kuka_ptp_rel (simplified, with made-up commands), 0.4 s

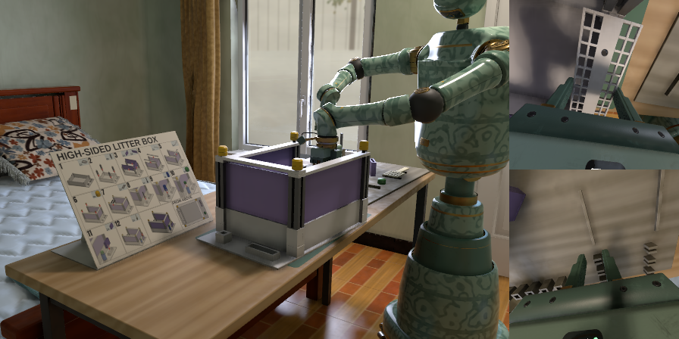R joints 85 61 -104 111 -128 84 77, 412 -300 913, 1 0 -100, 74 67 0, 30. L joints 72 21 -83 69 99 -97 29, 540 132 881, 0 0 -100, -75 -66 0, 71. Torso joints 379. Base. Camera 953 1498 1265, -13 -96 -23, -99 14 0

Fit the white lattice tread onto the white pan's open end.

L: PTP_REL {A1 -0.23, A2 0.16, A3 -0.13, A4 0.34, A5 -0.23, A6 0.23, A7 0.63}
L: GRIP(60.9)
